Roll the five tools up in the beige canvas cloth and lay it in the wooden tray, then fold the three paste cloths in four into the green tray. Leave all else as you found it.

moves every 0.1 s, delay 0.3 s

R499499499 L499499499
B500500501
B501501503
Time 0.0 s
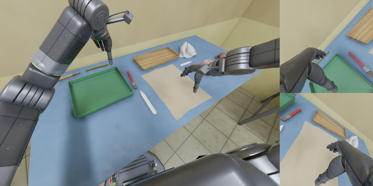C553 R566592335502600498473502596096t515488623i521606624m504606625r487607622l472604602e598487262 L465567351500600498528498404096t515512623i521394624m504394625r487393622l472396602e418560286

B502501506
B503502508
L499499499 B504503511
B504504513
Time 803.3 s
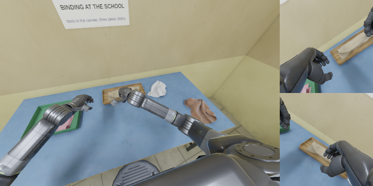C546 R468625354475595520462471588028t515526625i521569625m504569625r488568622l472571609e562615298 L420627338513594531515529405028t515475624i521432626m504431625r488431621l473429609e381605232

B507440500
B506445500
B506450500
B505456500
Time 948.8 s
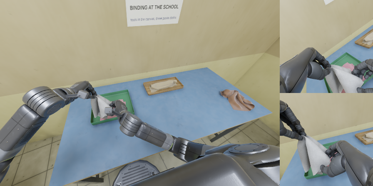C546 R455617326426565516514492599021t515527624i521563625m504563625r487564622l472563609e553630275 L438595331518594529508528404001t513461624i521448626m504443624r488441621l473451609e380595247

Rt499505500i500494500m500494500r500495500l500495500
Rt500505500i500494500m500494500r500495500l500495500
Rt500505500i500494500m500494500r500494500l500495500
Rt500505500i500494499m500494500r500494500l500495500
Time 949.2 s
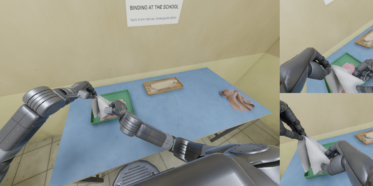C546 R455617326426565516514492599010t515532624i521557626m504557626r487558622l473557609e553630275 L438595331518594529508528404001t513461624i521448626m504443624r488441621l473451609e380595247

Rt500506499i500493498m500494499r500494500l500495500
Rt500508499m500495499r500495500
Rt501511497i499494498m500497498
Rt502519494i499490496m501495497
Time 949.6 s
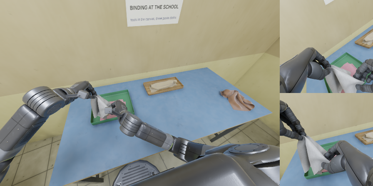C546 R455617326426565516514492599002t515535625i521553626m504551626r487551622l472551609e553630275 L438595331518594529508528404001t513461624i521448626m504443624r488441621l473451609e380595247

Rt503526490i498485494m501493496
Rm501492496
hold
hold
hold
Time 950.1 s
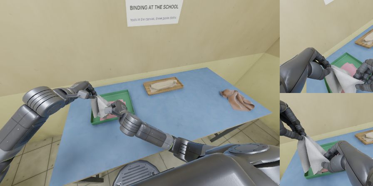C546 R455617326426565516514492599000t515536625i521552626m504550626r487547622l472549609e553630275 L438595331518594529508528404001t513461624i521448626m504443624r488441621l473451609e380595247

hold
R503498500500499498500 L501499499
R505496501501498497500 L502500498
R507493502502496495500 L502500497501500500500
R508493503503495493500 L502500496
R509492503503494492500 L502499495
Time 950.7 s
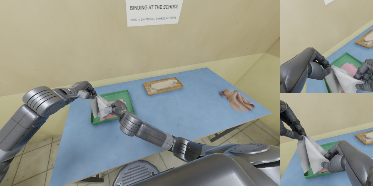C546 R456617326427567515513491599000t515536625i521552626m504550626r487547622l472549609e554630276 L438595330518594529508528404001t513461624i521448626m504443624r488441621l473451609e380595247

R509492503503494492500 L502500495
R508492503503494493500 L502500496
R508492503503494493500 L502500496
R509492504503494493500 L501500495
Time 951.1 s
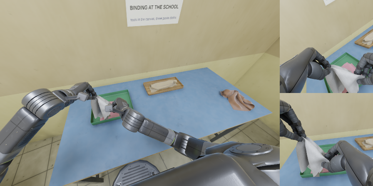C546 R459614327433573513505487599000t515536625i521552626m504550626r487547622l472549609e556627282 L439596329518594530508529405001t513461624i521448626m504443624r488441621l473451609e379595245

R509492504502494492500 L501500495501500500500
R508492503503494492500 L502500495
R508492502503494492500e507488518 L502500496
R507492502503494493500 L502500496
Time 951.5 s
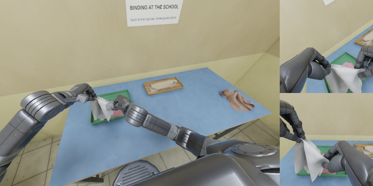C546 R462612328440579511495483598000t515536625i521552626m504550626r487547622l472549609e558624288 L439596327518594530508529405001t513461624i521448626m504443624r488441621l473451609e379596244

R507491503503494493500 L502500495
R505491502504494493500 L502500495
R504490501505494494500 L502500495501500501500
R503490501505495494500 L502500495
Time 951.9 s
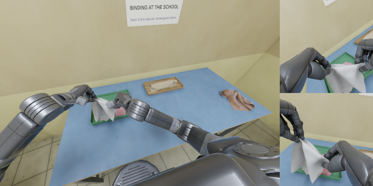C546 R464609329447584509485480597000t515536625i521552626m504550626r487547622l472549609e560619294 L439596325518593531508530405001t513461624i521448626m504443624r488441621l473451609e379596242

R503490501505495493500 L502500495
R502489501505495493500 L501500496
R502489501506494493500 L501500496
R502490501505494494500 L502500495
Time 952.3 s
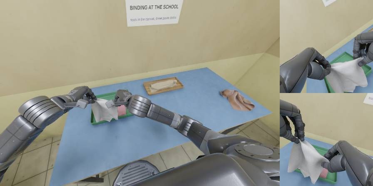C546 R466606330454588512476475594000t515536625i521552626m504549626r487547622l472549609e560615299 L439597324517593532508531405001t513461624i521448626m504443624r488441621l473451609e378596241

R503490501505494494500 L502500495
R504490501505495494500 L502500495
R504490500505495494500 L501500496501500500500
R503491500505495494500 L501500496
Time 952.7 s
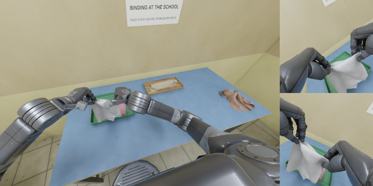C546 R466602331461591515466471590000t516536625i521552626m504549626r487547622l472549609e560611303 L440597322517593532508531405001t513461624i521448626m504443624r488441621l473451609e378597240

R502493500504496495500 L501500496
R502495501503497496500
R502496500502498498500
R502497500501499499500
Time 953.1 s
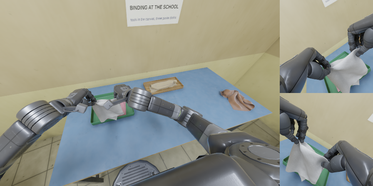C546 R467599331468593519458469585000t516536625i521552626m504549626r487547622l472549609e560608307 L440598321517593533508532405001t513461624i521448626m504443624r488441621l473451609e378597239

hold
hold
Li499515494
hold
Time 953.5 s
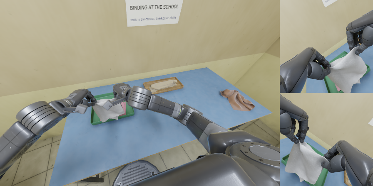C546 R467598331470593519456468584000t516536625i521552626m504549626r487547622l472549609e560606308 L440598321517593532508532405001t513461624i521448626m504443624r488441621l473451609e378597238

hold
hold
hold
hold
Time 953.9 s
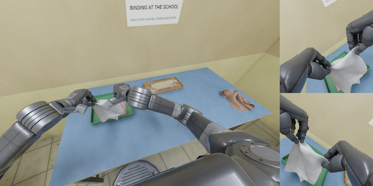C546 R467598331470593519456468584000t516536625i521552626m504549626r487547622l472549609e560606308 L440598321517593532508532405001t513461624i522448626m504443624r488441621l473451609e378597238

hold
hold
hold
hold
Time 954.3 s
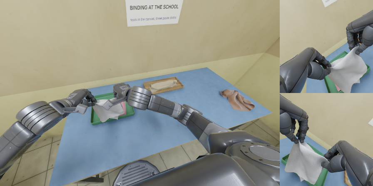C546 R467598331470593519456468584000t516536625i521552626m504549626r487547622l472549609e560607308 L440598321517593532508532405001t513461624i522448626m504443624r488441621l473451609e378597238

hold
hold
hold
hold
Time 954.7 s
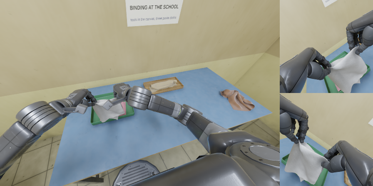C546 R467598331470593519456468584000t516536625i521552626m504549626r487547622l472549609e560607308 L440598321517593532508532405001t513461624i522448626m504443624r488441621l473451609e378597238

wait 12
R503502496 L502502495
R504505492501500500500 L503507491
R505508487 L504512488
R506510484 L504514486501500501500
R506512482501500501500 L504516484
R506512483e509507491 L504517484
R505513486 L504518486
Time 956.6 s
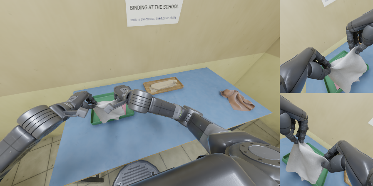C546 R468601328470593520456468584000t516536625i521552626m504549626r487547622l472549609e561609305 L441601317517593533508532405000t514461624i522448626m504443624r488441621l473451609e378599234

R504515489 L504518488
R503518491499500499500 L504519490
R502518493 L504520492
R501516498499500500500 L502521495e500502486
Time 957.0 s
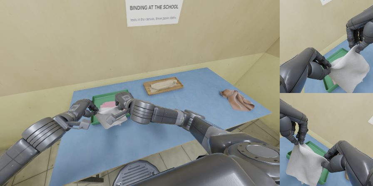C546 R470605323469593521456466583000t516536625i521552626m504549626r487547622l472549609e564611303 L442607313517593533507533406000t514461624i523448626m504443624r488441621l473451609e377601228

R500513504499500500500 L501520498499500500500
R499508511498500500500 L499516503
R498505517 L498510510499500499500
R496501521498500500500 L496506516498500500500
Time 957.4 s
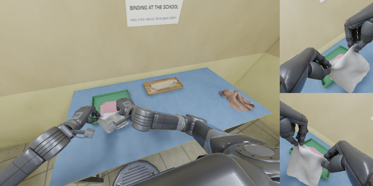C546 R470613320470593520456468584000t516536625i521552626m504549626r487547622l472549609e567615298 L443616309516593533507533406000t513461624i522448626m504444624r488441621l473451609e378603221

R496500523 L494503520498500500500
R495500523499500500500 L494502522
R495501522499500500500e498492509 L493501523499500500500
R494500522499500500500 L494501522498500499500
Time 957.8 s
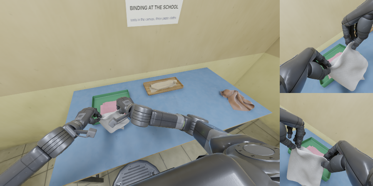C546 R469616326470594518456470585000t516536625i521552626m504549626r487547622l472549609e567613300 L442621313517593531508530405000t513461624i523448626m505444624r488441621l473451609e379604224

R494499522499500500500 L493500522
R495500522499500500500 L494500523499500500500
R495499523499500500500 L494500524499500500500
R496499522498500500500 L494501524
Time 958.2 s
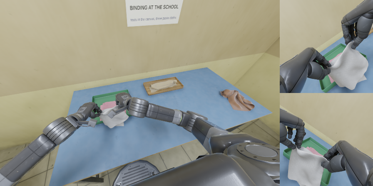C546 R466617334471594516456472585000t516536625i521552626m504549626r487547622l472549609e565611303 L440622321518594529508528404000t513461624i523448626m505444624r488441621l473451609e380604229

R496499522 L494501524498500500500
R495499522499500500500 L494500523
R495499523499500500500 L494500522498500500500
R496499522498500500500 L494501522
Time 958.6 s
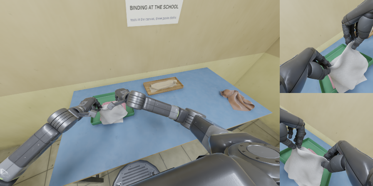C546 R464617342471595514455473586000t516537625i521552626m504549626r487547622l472549609e564609304 L437622330518594528508527404000t513461624i523448626m505444624r488441621l473451609e381604234

R497500521498500500500 L494502523498500499500
R496499521498500500500 L494502523498500499500
R495498521498500499500 L494502521498500499500
R495498522e491489510 L494501521498500500500
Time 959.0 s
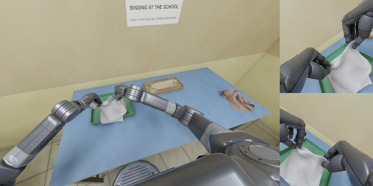C546 R462618351472595512455476586000t516537625i521552626m504549626r487547622l472549609e560606307 L435623340519595525508524403000t513461624i523448626m505444624r488441621l473451609e384603242

R495499522498500500500 L494501521498500500500
R496500519 L495500520498500500500
R497499516498500500500 L495500517
R499498512 L496500512499500500500e501494510
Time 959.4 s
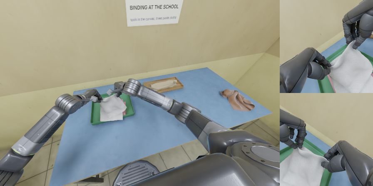C546 R459619359473596509455479587000t516537625i521552626m504549625r487547622l472549609e557603310 L433625348520595522508521403000t513461624i523448626m505444624r488441621l473451609e386602248

R499498509 L497500508
R500498504
hold
hold
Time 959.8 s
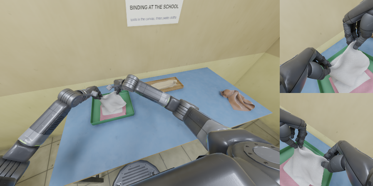C546 R458620365473596507455481587000t516537625i521552626m504549625r487547622l472549609e555601312 L431625354521596520508519402000t513461624i523448626m505444624r488441621l473451609e387600252

hold
hold
hold
hold
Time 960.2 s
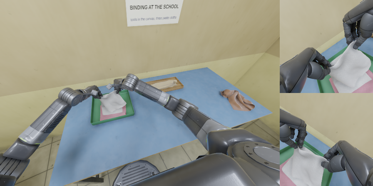C546 R457620366473596507455481587000t516537625i521552626m504549625r487547622l472549609e554601312 L431626355521596520508519402000t513461624i523448626m505444624r488441621l473451609e387600252

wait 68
R503499498 L500497498
R504500495 L501497496
R504501492501500500500 L501496493
R504502490 L502496491501500501500
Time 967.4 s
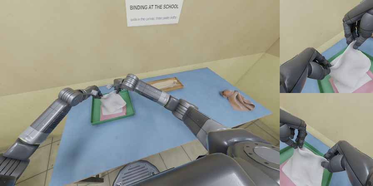C546 R457620366473596507455481587000t516537625i521552626m504549625r487547622l472549609e554601312 L431626355521596520508519402000t513461624i523448626m505444624r488441621l473451609e387600252

R504503489502500501500 L502496491
R504504488 L503496491502500500500
R504505488501500501500 L503496492
R504504489501500500500 L503496492
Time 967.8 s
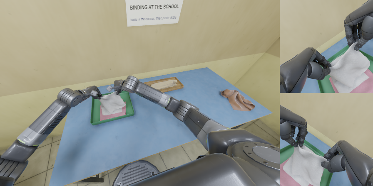C546 R458621363473596508455480587000t516537625i521552626m504549625r487547622l472549609e556603310 L431625352520596521508520402000t513460624i523448626m505444624r488441621l473451609e386600250

R504506490501500500500 L503496492501501501500
R504505490 L503497491
R504506489501500501500 L503498490501500501500
R503505490 L503498490501500500500
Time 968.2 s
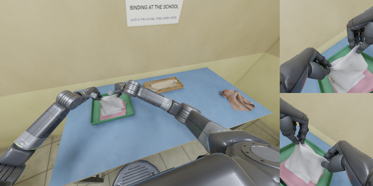C546 R460623359473596510455478587000t516537625i521552626m504549625r487547622l472549609e558606308 L432624350520595522508521403000t513460624i522448626m505444624r488441621l473451609e385601248

R503505491 L503498491501500500500
R502505493 L502498493501500500500
R502504494 L502499495
R502501496501500500500 L502499496
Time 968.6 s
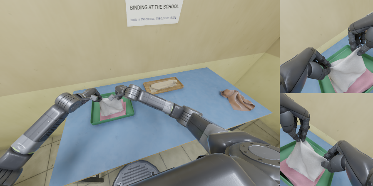C546 R461626355472595511455477586000t516537625i521552626m504549626r487547622l472549609e560608305 L433623346519595524508523403000t513460624i522448626m505444624r488441621l473451609e384601246

R502500497
hold
hold
hold
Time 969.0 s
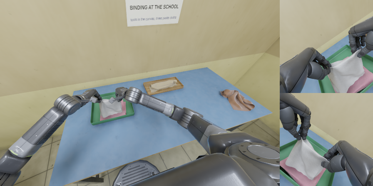C546 R461627353472595512455476586000t516537625i521552626m504549626r487547622l472549609e561610304 L433623345519595524508523403000t513460624i522448626m505444624r488441621l473451609e384602244

hold
hold
L502498500
hold
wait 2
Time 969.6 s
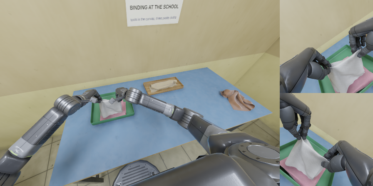C546 R461627353472595512455476586000t516537625i521552626m504549626r487547622l472549609e561610304 L433623345519595524508523403000t513460624i523448626m505444624r488441621l473451609e384602245

hold
hold
hold
hold
hold
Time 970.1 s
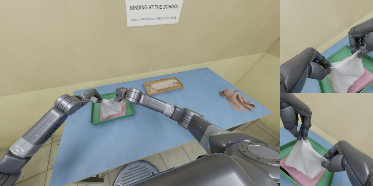C546 R461627353472595512455476586000t516537625i521552626m504549626r487547622l472549609e561610304 L433623345519595524508523403000t513460624i522448626m505444624r488441621l473451609e384602245

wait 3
R500500503 L499501503
R499502507499500500500 L498503507
R498505512 L497506512499500500500
R497506514498500500500 L496508515498500499500
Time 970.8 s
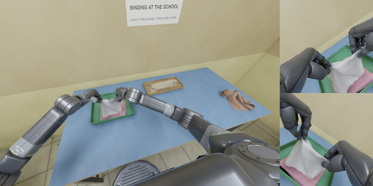C546 R461627353472595512455476586000t516537625i521552626m504549626r487547622l472549609e561610304 L433623345519595524508523403000t513460624i522448626m505444624r488441621l473451609e384602245

R497507516498500499500e494494507 L496509517498500499500
R497507516498500499500e493493507 L496510517498500500500
R497508515498500500500e493494505 L497510516498500500500
R496508515498500500500 L497511515498500499500
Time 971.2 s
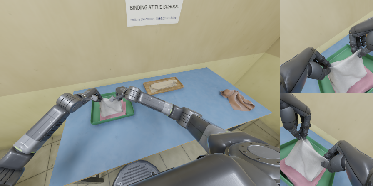C546 R460630358472596510455478587000t516537625i521552626m504549626r487547622l472549609e559608306 L432626350520595522508521403000t513460624i522448626m505444624r488441621l473451609e386602249

R497509515498500500500 L497511515498500499500
R497510514498500499500 L497512514497500499500
R497510513498500499500 L496511515
R496509513498500499500 L496510515498500500500
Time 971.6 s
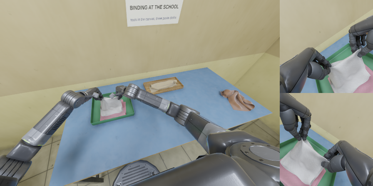C546 R458634365473596507455481587000t516537625i521552626m504549626r487547622l472549609e555606308 L430631356521596519508518402000t513460624i522448626m505444624r488441621l473451609e389602253

R497510513498500500500 L496511515498500500500
R497510513498500500500 L497512514497500499500
R497510513497500500500 L496512513
R497510514 L497512513498500500500
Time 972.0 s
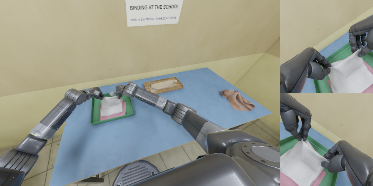C546 R457638370475597504455485588000t516537625i521552626m504549625r487547622l472549609e552605309 L428636363522596516508515401000t513460624i522448626m505444624r488441621l473451609e393601258

R497511513498500499500 L496513513498500500500
R498512513498501499500 L497513513498500500500
R497511512498501499500 L496515512498499500500
R497512511498500499500 L497515512498500500500
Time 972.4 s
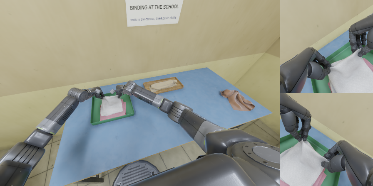C546 R455643376475597500454488588000t516537625i521552626m504549625r487547622l472549609e547603310 L427642368522597512508511401000t513460624i522448626m505444624r488441621l473451609e397600263

R497512511498500500500 L497515512498500499500
R498513511498500500500 L497514511
R498512510498500500500 L497513510499499500500
R498509509499500499500 L497510509499500500500
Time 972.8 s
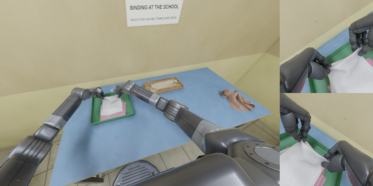C546 R454648380476597497454492589000t516537625i521552626m504549625r487547622l472549609e541601311 L425648373523597509508508401000t513460624i522448626m505444624r488441621l473451609e401599268

R499506506499500499500 L498507506499500500500
R500504503 L499505503
R501502501
hold
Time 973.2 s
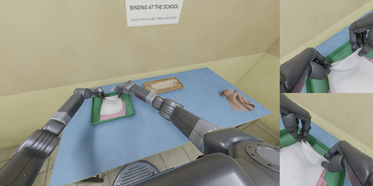C546 R453653385477597495454494589000t516537625i521552626m504548625r487547622l472549609e535599312 L424653377524597507508505400000t513460624i522448626m505444624r488441621l473451609e406598273

hold
hold
hold
hold
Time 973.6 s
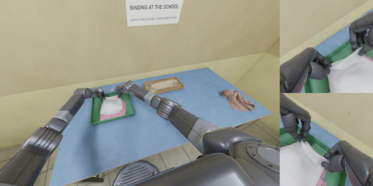C546 R452655385477597494454495589000t516537625i521552626m504548625r487547622l472549609e534598312 L424654378524597507508505400000t513460624i522448626m505444624r488441621l473451609e407598273

R501498498
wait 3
R501498502t501521492i499488495m500496497r500502500l500502500 L501499501t503486495i498512495m499500500l499498500
R500497504t500508496i500499498m500506499r500510501l499508501 L500499503t502497498i498501499m500495501r500496501l500494500
R499497506t499494499i500511500m500510499r500515500l499518501 L500498504t502510500i499488500m500490501r500491501l498483501
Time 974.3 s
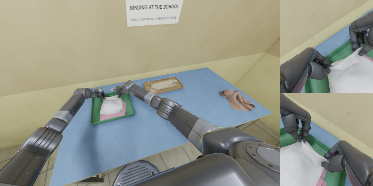C546 R452654385477597494454495589000t516537625i521552626m504548625r487547622l472549609e534598312 L424654378524597507508505400000t513460624i522448626m505444624r488441621l473451609e407598273

R498497505t499488499i500515500m500515500r500516500l500521500 L499498503t502514501i498484500m500489502r500490501l500482500
R498497505t499486500i500515499m500515500r501510499l501514499 L500498503t502516501i499484499m500492501l500489500
R499497504t500491500i500508499m500511501r500509500 L500498503t500508500i500491499r500497500l501493499
R500497503t500497500r500505500 Lt500503500i500498499
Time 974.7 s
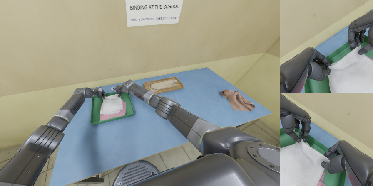C546 R452654387477597494454495589006t516536624i521558626m504556624r487558622l471560610e532597312 L424655379524597507508505400008t515464623i521443626m504437624r488436622l471440610e408597275

Rl500501500
Ri500499500
Ll500499500
R501499498
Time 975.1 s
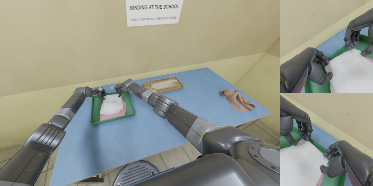C546 R451653389477597494454495589029t515525624i521569625m504569625r487569622l472570609e529595312 L423654381524597507508505400029t515475624i521432625m504432625r488431622l472430609e410596276

hold
R501498499 L501497499
R501493502501500501500 L500491501
R500485505 L498484502501500501500
R501477507502500501500 L496476500503500501500
R503473505503500501500 L495473495504500501500
R510473498504500501500 L493472487504500501500
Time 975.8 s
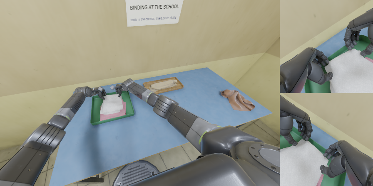C546 R451653389477597494454494589028t515525624i521568625m504569625r487569622l472571609e530595313 L423654381524597507508505400028t515475624i521432625m504432625r488431622l472429609e409596276

R516474490504500501500e535507504 L493473479503500501500e471502478
R521476484504500501500 L493475475503500501500
R523477482503500501500 L494477474503500501500
R523477482503500501500 L493477474503500500500
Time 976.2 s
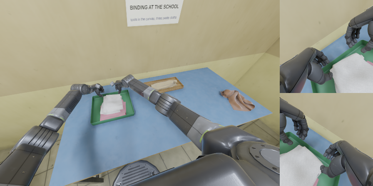C546 R453643391476597499455490589028t515525624i521568625m504569625r487569622l472571609e538595314 L421643379522597512508510401028t515475624i521432625m504432625r488431622l472429609e400596270

R522477483503500501500 L492477474504500500500
R521478482503500501500 L493478474503501501500
R521481480503500501500 L494481473503501501500
R521485476 L495484471
